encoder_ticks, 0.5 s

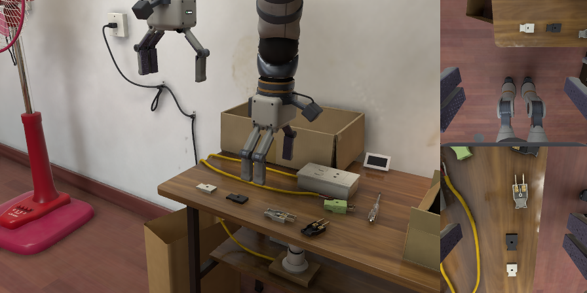R joints 129 3 18 70 -30 -38 -64, 507 -158 589, -2 0 -100, -100 0 2, 120. L joints 155 -8 27 84 -22 -49 38, 465 40 749, -1 0 -100, 0 -100 0, 120. Torso joints 353. Camera -112 -482 910, 76 54 -37, 58 -81 0
3518,2083,2253,2849,1707,1610,1321,120,3807,1961,2360,3002,1801,1487,2483,120,353

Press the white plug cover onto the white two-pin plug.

3569,2075,2238,2883,1722,1629,1323,120,3874,1917,2307,3019,1909,1505,2414,120,337
